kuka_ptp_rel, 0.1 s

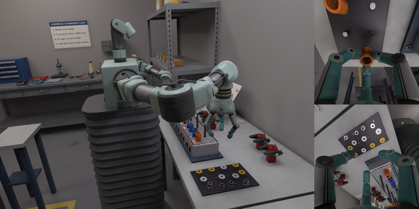R joints 103 75 -94 117 -123 117 64, 391 -394 235, 0 0 -100, -50 87 0, 59, tips 0 -38 146, 32 19 146, -32 19 146. L joints 80 77 -101 125 -130 88 -36, 343 382 75, 0 0 -100, 50 -87 0, 23, tips 0 19 145, 17 -10 145, -17 -10 146. Torso joints 453. Base. Camera 34 -1056 625, 15 93 -34, 98 -18 -6

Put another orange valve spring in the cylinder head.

R: PTP_REL {A1 -0.06, A2 -0.04, A3 -0.02, A4 -0.09, A5 0.00, A6 -0.07, A7 -0.01}
R: GRIP(59.3)
L: PTP_REL {A1 2.36, A2 -1.87, A3 0.26, A4 1.23, A5 0.66, A6 2.61, A7 1.65}
L: GRIP(8.3)
L: SET_thumb({thumb_x 0.0, thumb_y -1.5, thumb_z -0.3})
L: SET_index({index_x -1.0, index_y 0.0, index_z 0.0})
L: SET_middle({middle_x 1.1, middle_y 0.9, middle_z 0.0})
